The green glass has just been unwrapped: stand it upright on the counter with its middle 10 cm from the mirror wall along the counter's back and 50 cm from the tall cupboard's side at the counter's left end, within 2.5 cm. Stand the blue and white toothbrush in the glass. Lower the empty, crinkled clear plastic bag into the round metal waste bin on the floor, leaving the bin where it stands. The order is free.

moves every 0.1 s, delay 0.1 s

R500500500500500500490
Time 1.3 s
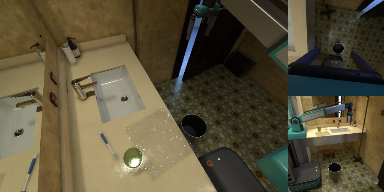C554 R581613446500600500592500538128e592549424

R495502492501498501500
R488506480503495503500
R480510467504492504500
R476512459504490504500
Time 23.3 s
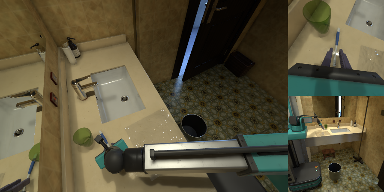C554 R454683299469587539578500563028e501618272

R500507499
hold
hold
hold
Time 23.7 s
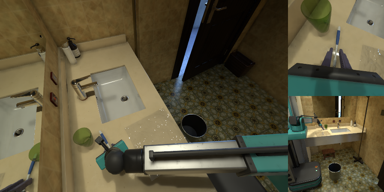C554 R454685299469586539578500563028e501620272

R500500500500500500472
hold
hold
hold
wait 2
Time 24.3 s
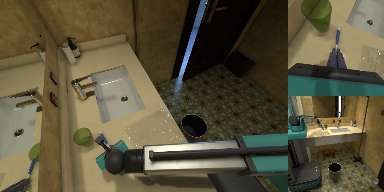C554 R454685299469587539578500563007e501620271

R500498501
R500490501
R500479501499501500500
R498473500496502500500
R496472499494503500500
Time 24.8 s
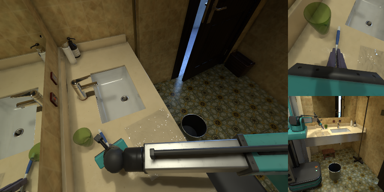C554 R454678299469587538579502561007e501613273

R496477499494504500500
R496483500495504500500
R497491500496502500500
hold
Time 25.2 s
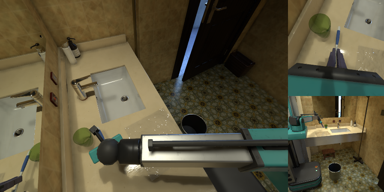C554 R453670299471590532582506557007e498605276

R500500500500500500500
hold
hold
R497489499496503500500
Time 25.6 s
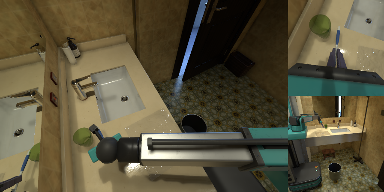C554 R453670299471590532582506557007e498605276

R493476499491506500500
R489465499487508500500
R488459498485509500500
R488455497484510500500
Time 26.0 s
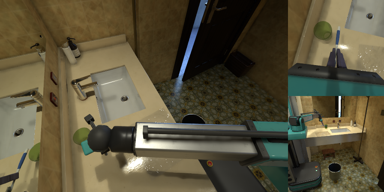C554 R449657298474595520587515546007e492591283

R488455497483510500500
R488459499483511501500
R487464499483511501500
R487470498483510500500
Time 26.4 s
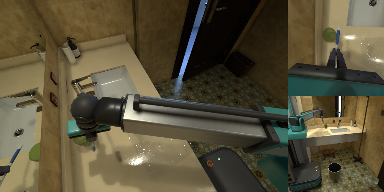C554 R444640297475597500593524527007e486574294

R486474497483510500500
R485480498483511500500
R486484497483511500500
R486489498483510501500
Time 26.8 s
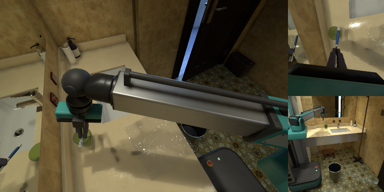C554 R438631295474594480596528506007e480567305

R486493498483510501500
R485495498483511501500
R484495498483511500500
R485498498483510500500
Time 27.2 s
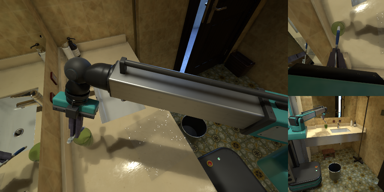C554 R431628294469587462595527484007e477569316

R486504500484510501500
R489523501487508501500
R492541503491506500500
R495547505495503500500
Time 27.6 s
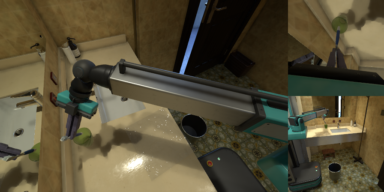C554 R426637295464579450592522468007e476582323

R498542505
R500534504
R500528503
R500522503
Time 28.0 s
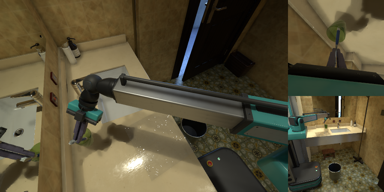C554 R426652297463578449592522467007e476597326

R500516502
R500508501
hold
hold
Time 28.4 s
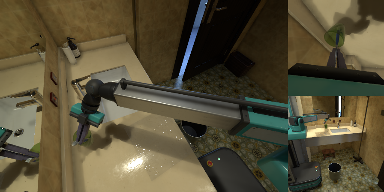C554 R426657297463578449592522467007e476600326

hold
R500500500500500500540
R500500500500500500540
R500500500500500500540
R500500500500500500540
R500500500500500500540
R500500500500500500533
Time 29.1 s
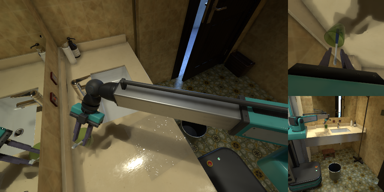C554 R426657297463578449592522467047e476600326

hold
hold
hold
hold
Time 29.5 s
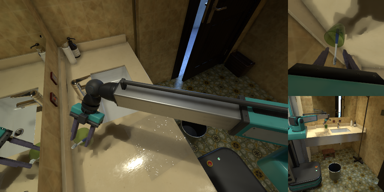C554 R426657297463578449592522467080e476600326

hold
hold
R502494503
R506483509
R517480513501502498500
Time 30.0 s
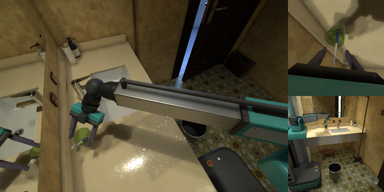C554 R427654299463578449592522467080e477598327

R532486514503506495500
R545498513505509492500
R553508510506511491500
R555514507507511490500
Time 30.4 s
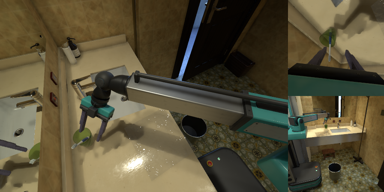C554 R444652304465584459589516457080e492592326

R555517505507511490500
R554517505507512489500
R555516505507512489500
R554516506507511489500
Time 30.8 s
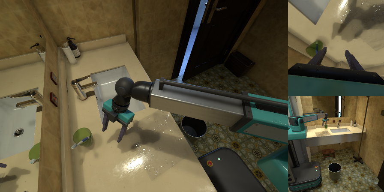C554 R467659306472592473582508443080e511593318

R554516507507511489500
R554517507507512489500
R555517506507512489500
R554516506506511490500
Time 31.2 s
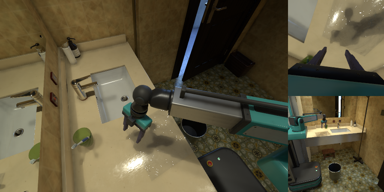C554 R490666309483598487572503431080e526596312

R552515505506510490500
R549514505506510490500
R542512504505509491500
R535509503504507493500
